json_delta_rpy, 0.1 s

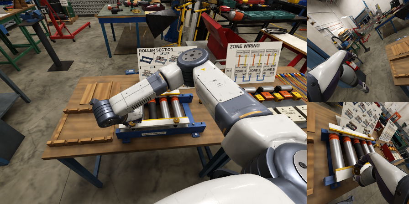R 488 -110 133, 1 -1 -100, 44 -90 1, 21, tips 15 30 124, 24 66 125, 8 66 125, -11 43 56, -22 42 51. L 440 395 485, 42 0 -91, -91 0 -42, 96, tips 15 12 123, 21 -106 124, 4 -106 125, -13 -107 122, -28 -104 102. Base. Camera 121 -37 659, 61 -31 -72, -45 -89 0

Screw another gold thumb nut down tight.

{"right": {"position": {"x": 0.8, "y": -0.8, "z": 0.0}, "grip": 0.07}}
